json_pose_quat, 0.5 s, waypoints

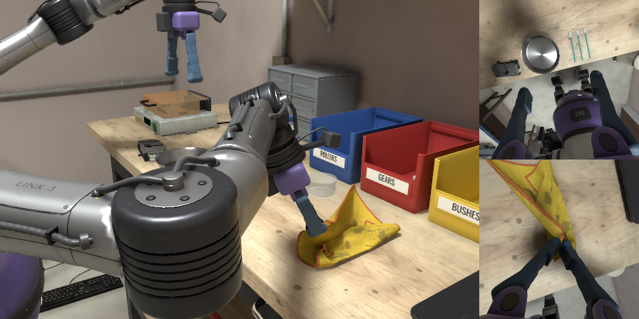R 557 -344 56, 38 -21 -90, -49 -87 0, 1. L 513 33 253, 0 0 -100, 0 -100 0, 100. Camera 133 -799 391, 50 80 -34, 85 -53 -1
{"right": {"position": [0.557, -0.344, 0.056], "rotation": [0.057, 0.943, -0.248, 0.215], "gripper": 0.001}, "left": {"position": [0.513, 0.033, 0.253], "rotation": [0.000, 1.000, 0.000, 0.000], "gripper": 0.100}}

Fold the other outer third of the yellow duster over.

{"right": {"position": [0.559, -0.357, 0.037], "rotation": [0.028, 0.931, -0.355, 0.080], "gripper": 0.002}}
